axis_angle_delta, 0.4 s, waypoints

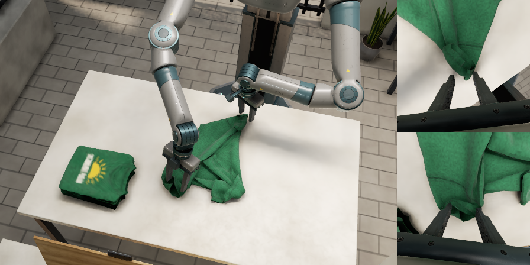R 805 -75 32, 24 -7 -97, 29 96 0, 60. L 414 68 32, -9 5 -99, -43 -90 0, 45. Base. Camera 1409 251 1405, -51 -20 -84, -37 93 0

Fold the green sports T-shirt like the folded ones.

right position: -1.1 -0.2 4.9; rotation: 0.43 0.84 -0.33 1.6; gripper: 6.4
left position: 1.0 -0.8 4.9; rotation: -0.23 -0.66 0.71 1.4; gripper: 6.0
